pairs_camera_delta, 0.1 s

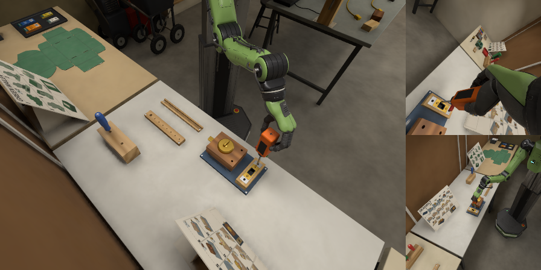R 211 14 645, -25 68 69, 67 63 -38, 36, tips 17 20 124, 21 71 125, 5 71 125, -13 70 122. Base. Camera 806, 1 -54 -84

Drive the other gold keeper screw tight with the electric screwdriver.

position x=+5 y=-4 z=+5 rotation rx=+0.0 ry=-0.6 rz=-0.9 grip=-15 thumb thumb_x=+1 thumb_y=+37 thumb_z=-13 index index_x=-1 index_y=-21 index_z=-6 middle middle_x=+0 middle_y=-9 middle_z=-3 ring ring_x=+0 ring_y=-5 ring_z=-1 | base forward=+0 left=+0 turn_left=+0.0
